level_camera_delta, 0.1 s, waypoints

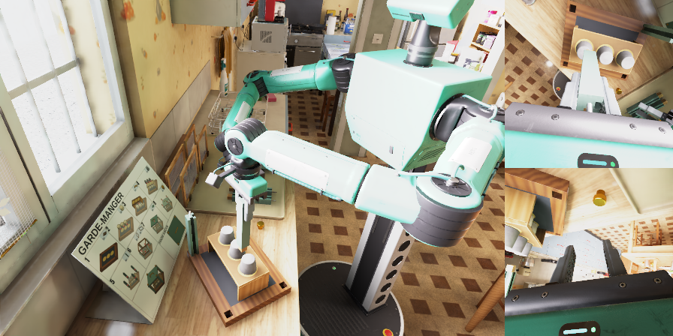R 22 697 874, 45 68 -58, 57 28 77, 40. L 1 525 582, 0 100 2, -56 -1 83, 26. Base. Camera 837, 2 56 83, 100 -4 0

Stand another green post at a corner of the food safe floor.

R505510534518487526500 L481511445500495501474 B500500500
